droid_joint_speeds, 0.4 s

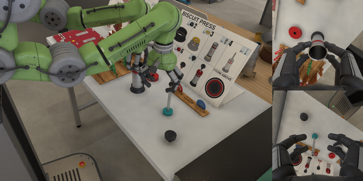R joints 0 -31 87 55 122 146 -11, 453 -197 194, 0 0 -100, -68 74 0, 52, tips 19 -34 133, 18 34 134, -18 34 133, -18 -34 133. L joints -23 -18 78 38 43 -123 104, 469 32 127, 0 0 -100, -79 -62 0, 30, tips 19 23 146, 18 -23 146, -18 -23 145, -18 23 146. Torso joints 810. Base. Camera 116 -767 735, 30 70 -65, 92 -40 0

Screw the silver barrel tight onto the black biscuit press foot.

[0.00, 0.01, -0.01, -0.01, 0.00, 0.00, 0.00, 0.59, 0.000, 0.000, 0.000, 0.000, 0.000, 0.000, 0.000, 0.000, 0.000, 0.000, 0.000, 0.000, 0.00, 0.01, -0.06, 0.00, -0.04, 0.06, -0.04, 0.88, 0.000, 0.000, 0.000, 0.000, 0.000, 0.000, 0.000, 0.000, 0.000, 0.000, 0.000, 0.000, 0.000, 0.000, 0.000, 0.000]
